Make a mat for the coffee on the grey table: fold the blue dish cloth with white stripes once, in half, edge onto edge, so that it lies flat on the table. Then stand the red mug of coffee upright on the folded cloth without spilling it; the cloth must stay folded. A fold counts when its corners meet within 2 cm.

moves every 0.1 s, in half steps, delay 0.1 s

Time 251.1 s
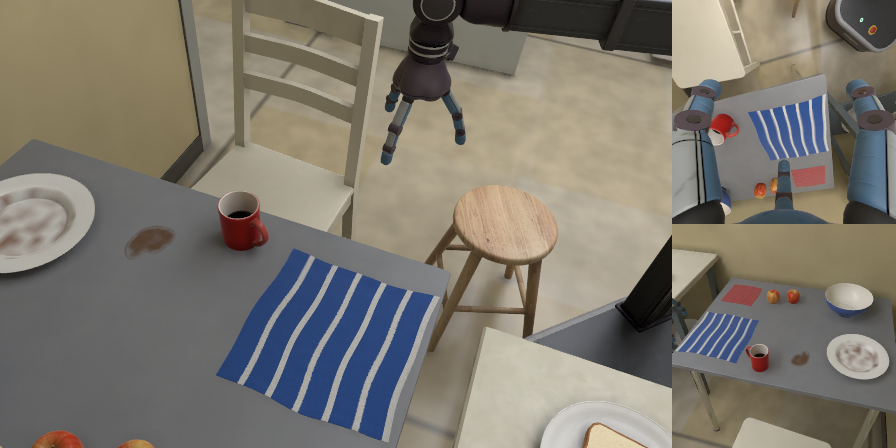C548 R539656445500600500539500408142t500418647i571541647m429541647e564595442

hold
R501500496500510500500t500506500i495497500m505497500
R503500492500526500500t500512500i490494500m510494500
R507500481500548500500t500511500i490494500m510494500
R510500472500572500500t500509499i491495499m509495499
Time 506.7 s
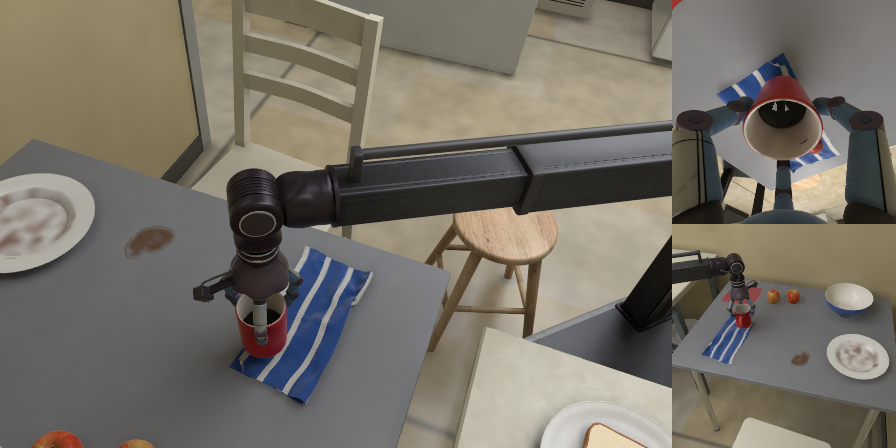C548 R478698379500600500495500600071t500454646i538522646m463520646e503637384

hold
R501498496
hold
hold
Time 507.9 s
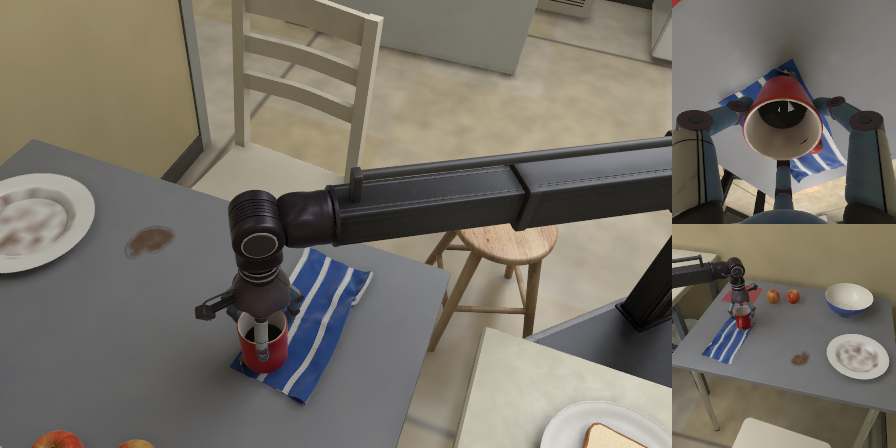C548 R478705377500600500495500600071t500454646i538522646m463520646e503643382

Rt499518497i479488494m523487493
hold
Rt499518497m524486492
Rt499518496m525485491
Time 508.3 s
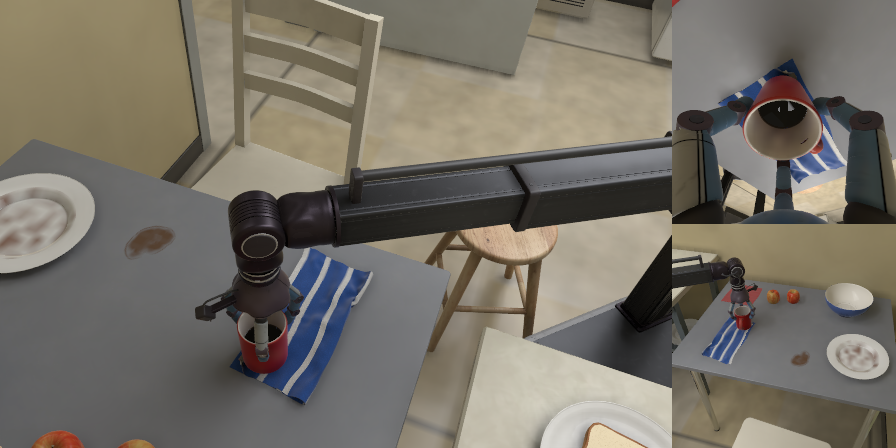C548 R478705377500600500495500600071t500454646i538522646m463520646e503643382

R498498500
R494498499
R487498496t499518497m524486492
R483500494
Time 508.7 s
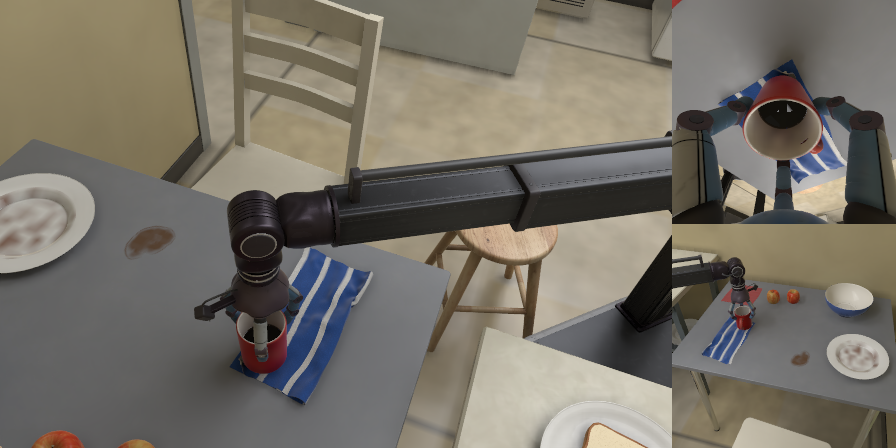C548 R478704377500600500495500600071t500454646i538522646m463520646e503643382

R485500494
hold
hold
hold
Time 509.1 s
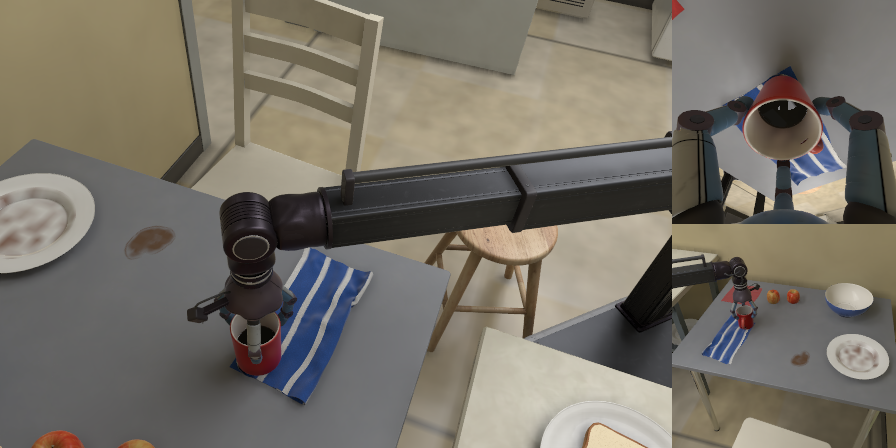C548 R475705377500600500495500600071t500454647i538522646m463520646e500643382

hold
R500500500
R500502500
R500504500
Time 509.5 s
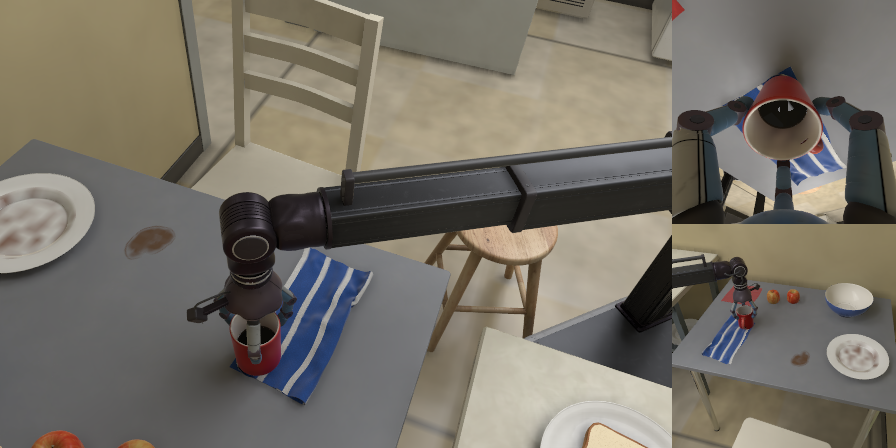C548 R475705377500600500495500600071t500454647i538522646m463520646e500643382

R500508500t499518496i480489494e498510500
R500508500e498512500
R500510500e498512500
R500496500e500500500
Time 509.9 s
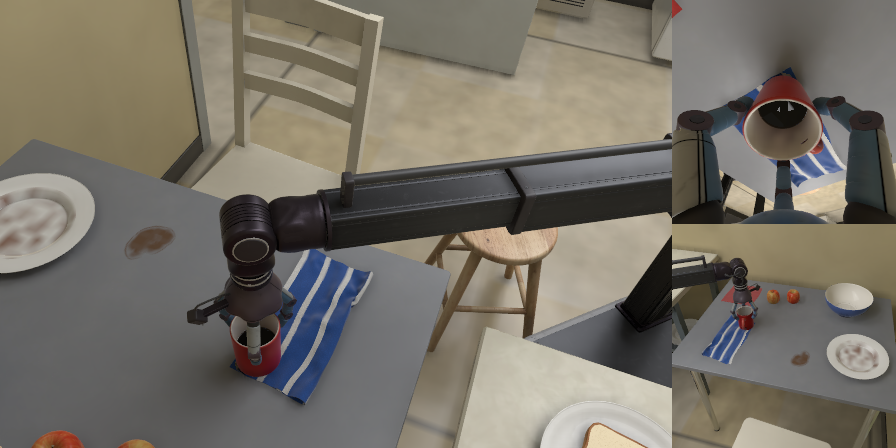C548 R475706377500600500495500600071t500454646i538522646m463520646e500644382

Re500496500
hold
hold
hold
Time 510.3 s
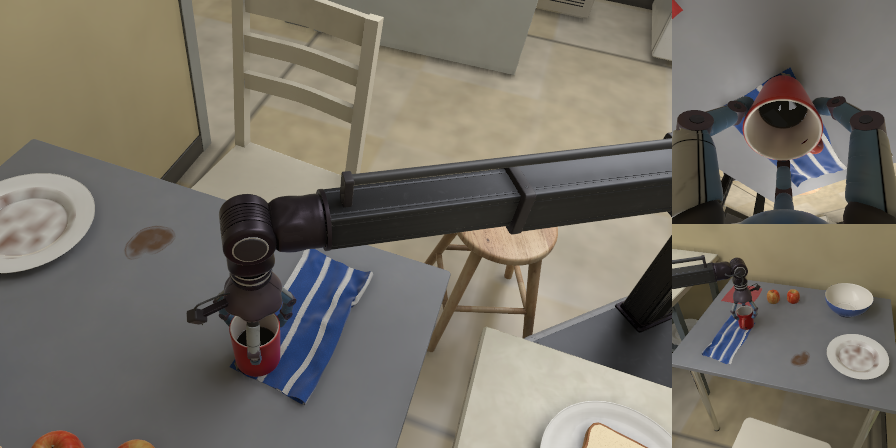C548 R475705376500600500495500600071t500454646i538522646m463520646e500644382

hold
R500502500t499512498i486492497m517489495
Rt500504499i496498499m505497499
Rt500499500i501500500m499500500
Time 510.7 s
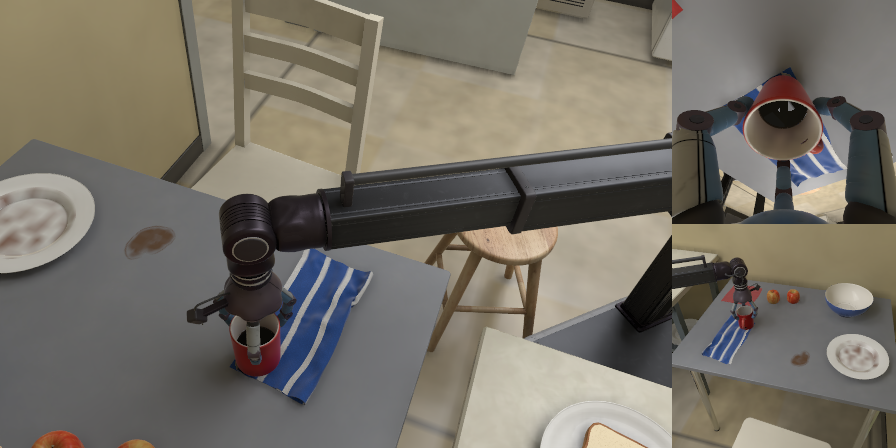C548 R475705377500600500495500600072t500454646i538522646m463520646e500644382

Rt500499500i501501500m499501500
Rt500498500i501501500m499501500
Rt500498500i502501500m499501500
Rt500494500i505503500m493504500
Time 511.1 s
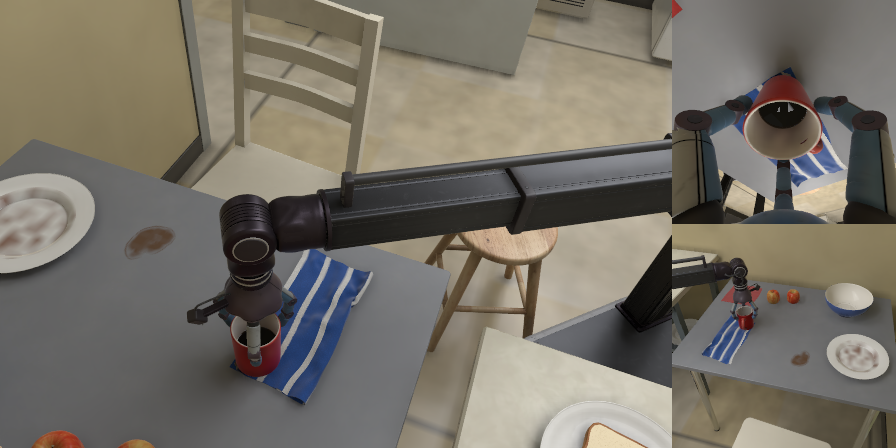C548 R475706377500600500495500600076t500452646i540523646m461522647e500644382

R500500500t500489500i510505500m487508499
Rt500486500i513507500m485509499
Rt500491500m490506500
hold
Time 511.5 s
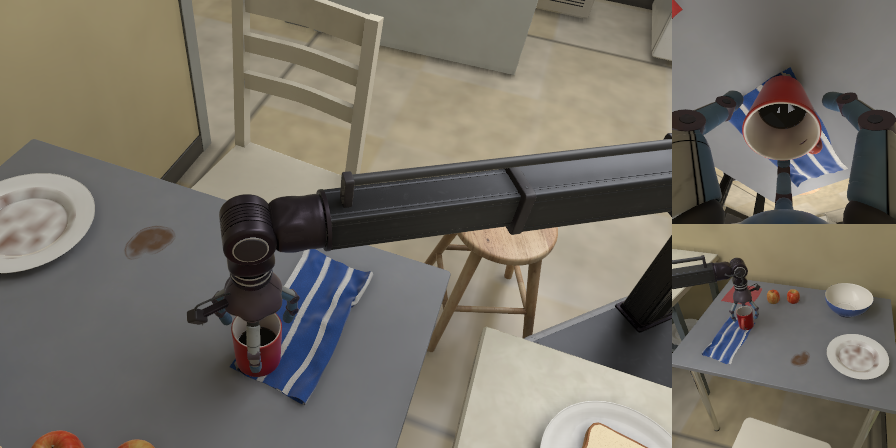C548 R475706376500600500495500600103t500439647i550529646m448530646e500644382

hold
hold
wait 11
R500498500
R500488500e500488500
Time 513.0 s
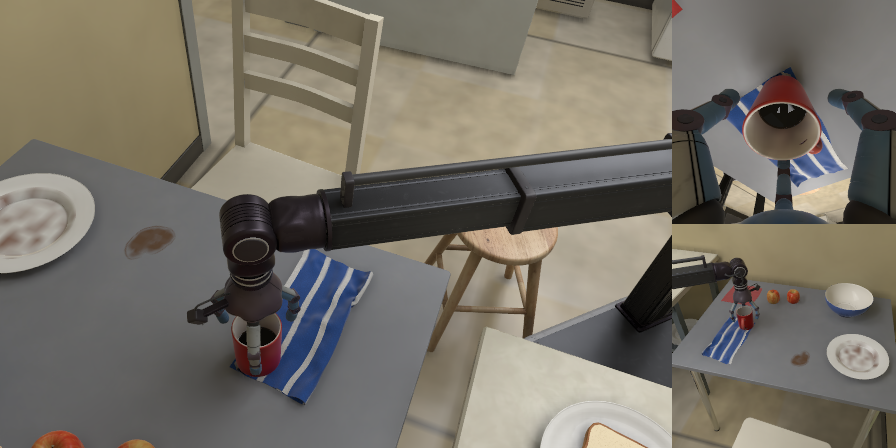C548 R475706377500600500495500600109t500437646i554531646m445531647e500644382

R500472500e500472500
R500452500e500456500
R500440500e500446500
R500438500e500440500
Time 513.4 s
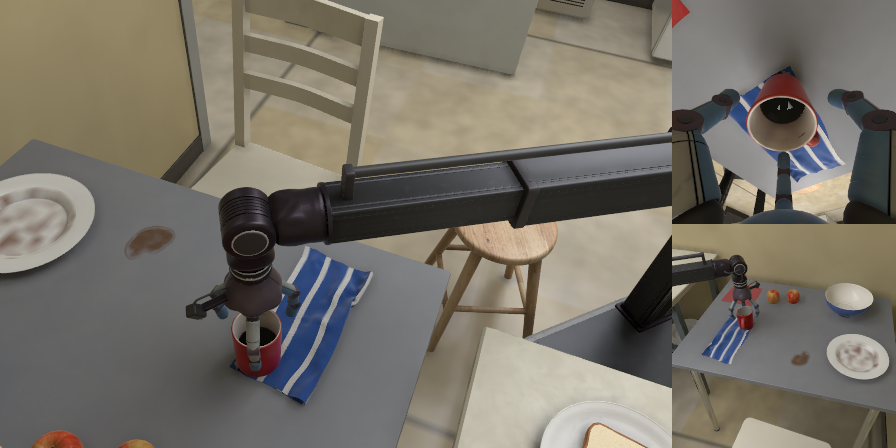C548 R475700376500600500495500600109t500437646i554531646m445531647e500638382

R500446500e500446500
R500464500e500464500
hold
hold
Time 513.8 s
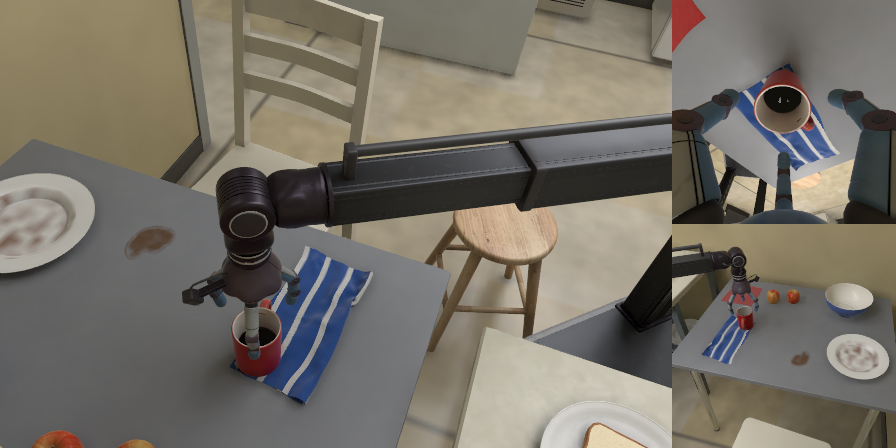C548 R475693377500600500495500600109t500437646i554531646m445531647e500632382

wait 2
R500496500
R500484500e500484500
R500466500e500466500
R500446500e500452500
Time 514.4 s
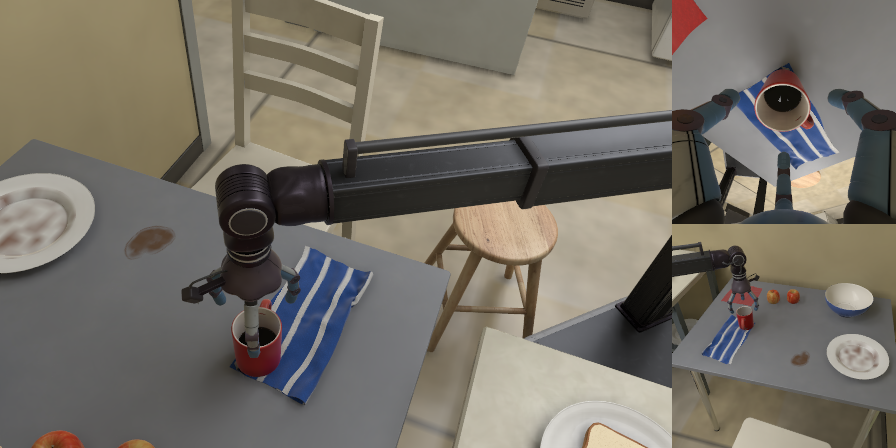C548 R475691376500600500495500600109t500437646i554531646m445531647e500630382

R500434500e500442500
R500430500e500440500
R500436500e500438500
R500450500e500450500
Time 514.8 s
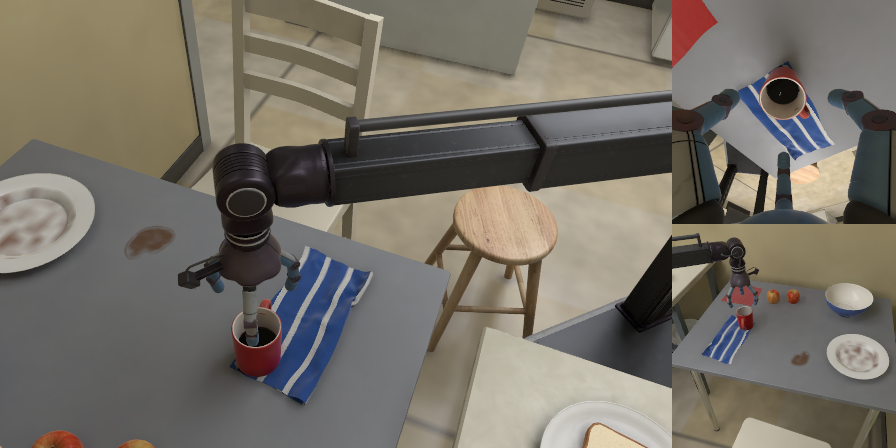C548 R475683376500600500495500600109t500437646i554531646m445531647e500623381

hold
hold
R500498500
hold
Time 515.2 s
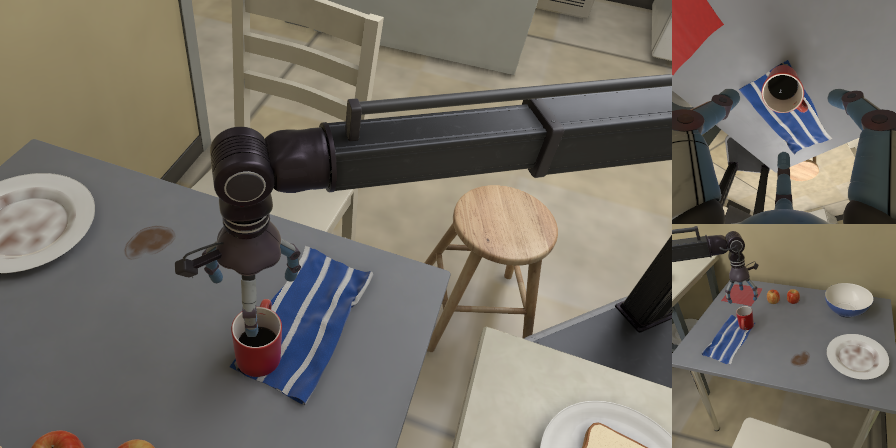C548 R475678376500600500495500600109t500437646i554531646m445531647e500616381

hold
R519500503t500497500i503502500m498501500
R542500508t500492500i508504500m493504500
R575500514t500489500i512507500m489507500
R599500519t500484500i514508500m486508500
R614500523m490506500
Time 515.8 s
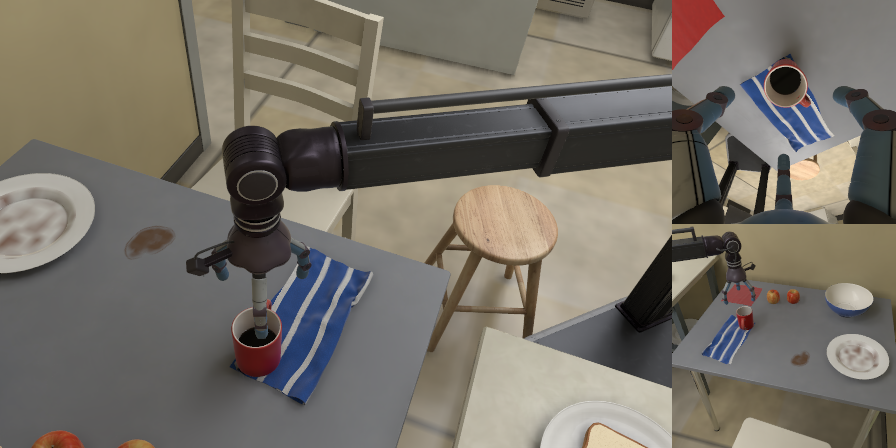C548 R480678377500600500495500600124t500430647i561535647m439535647e505616382

R622500523t500494500
R625500525t500498500
R625500525
R625500525
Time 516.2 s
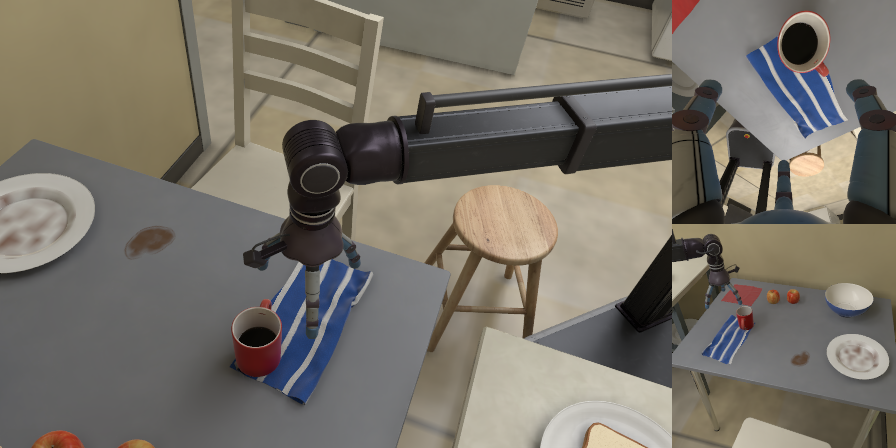C548 R499678381499600500495500600142t500418647i571541646m429541647e524616386

R622500523
R606500520
R585500516
R552500511
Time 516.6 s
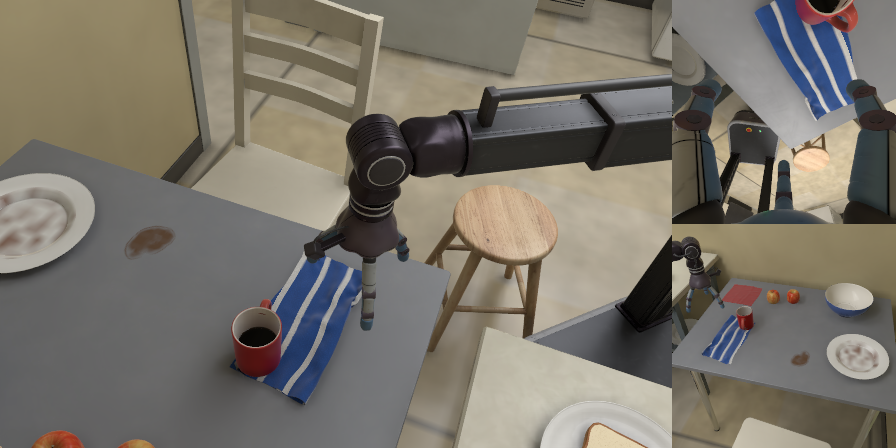C548 R518678385499600500495500600142t500418647i571541646m429541647e543616390

hold
R510500503
hold
hold
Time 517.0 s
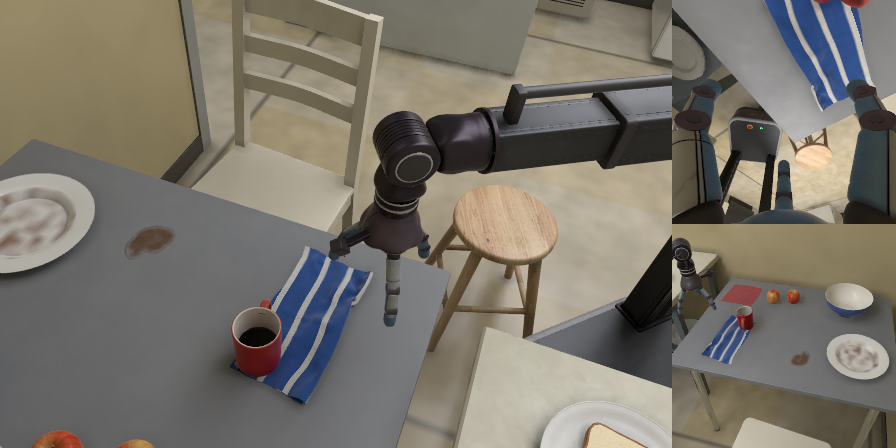C548 R525678386500600500495500600142t500418647i571541646m429541647e549616391

hold
hold
hold
hold
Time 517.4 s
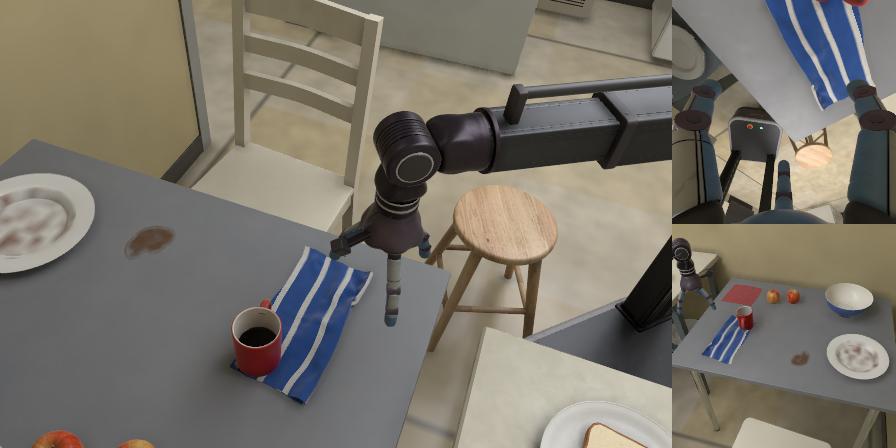C548 R525678386500600500495500600142t500418647i571541646m429541647e549616391

hold
hold
hold
hold
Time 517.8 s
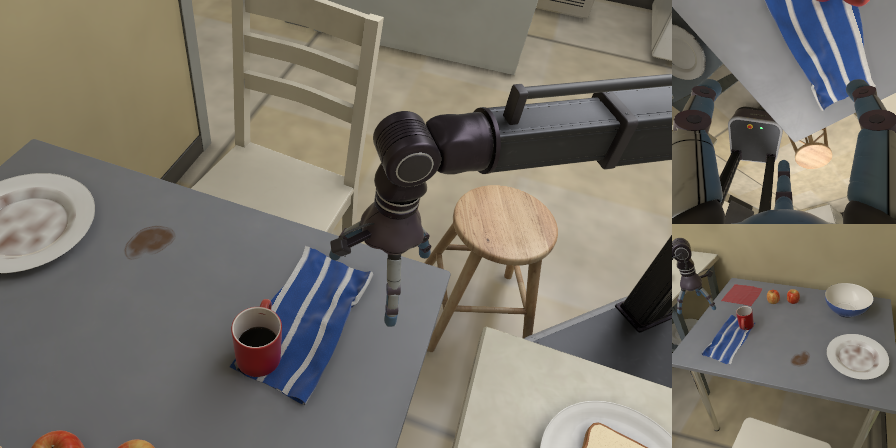C548 R525678386500600500495500600142t500418647i571541646m429541647e549616391

done
